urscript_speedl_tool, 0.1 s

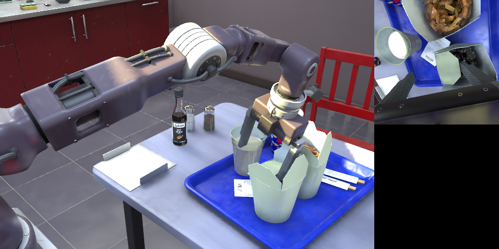R 167 465 716, -17 96 22, 62 28 -73, 110. Camera 597, -1 46 89, 100 1 0

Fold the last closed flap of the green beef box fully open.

speedl(in_tool([-0.003, -0.033, -0.056, 0.35, -0.02, -0.08]), a=5)
rq_move(0)
